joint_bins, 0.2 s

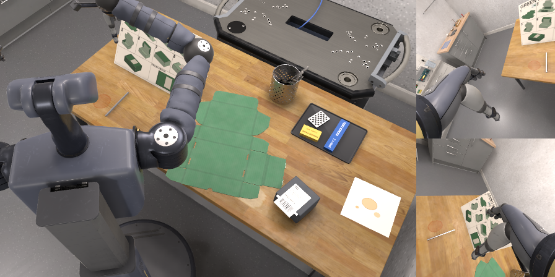R joints 94 25 -67 91 61 -98 57, 605 -85 1177, 0 0 -100, 100 0 0, 96, tips 15 -12 123, 21 106 124, 4 106 125, -13 107 122, -28 104 102. L joints 75 68 -41 122 75 -98 46, 471 304 1160, 0 0 -100, -100 0 0, 96, tips 15 12 123, 21 -106 124, 4 -106 125, -12 -107 122, -28 -104 102. Torso joints 707. Base. Camera -483 -253 2063, 55 -8 -83, -14 -99 0

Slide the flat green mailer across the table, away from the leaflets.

128 128 128 128 128 128 128 255 128 128 128 128 128 128 128 128 128 128 128 128 128 128 128 128 128 128 128 128 128 128 255 128 128 128 128 128 128 128 128 128 128 128 128 128 128 128 128 118 129 102
